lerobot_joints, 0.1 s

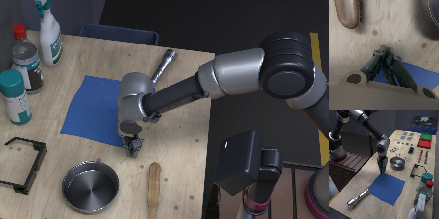R joints -92 34 97 -1 48 97, 311 508 18, 1 2 -100, 7 100 2, 7. Camera -488 391 1214, 62 3 -78, 12 -99 6
{"j1.pos": -92.1, "j2.pos": 33.8, "j3.pos": 97.0, "j4.pos": -0.8, "j5.pos": 48.2, "j6.pos": 96.6, "grip.pos": 6}

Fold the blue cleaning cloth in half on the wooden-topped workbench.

{"j1.pos": -92.0, "j2.pos": 34.2, "j3.pos": 96.9, "j4.pos": -0.6, "j5.pos": 48.5, "j6.pos": 96.5, "grip.pos": 0}
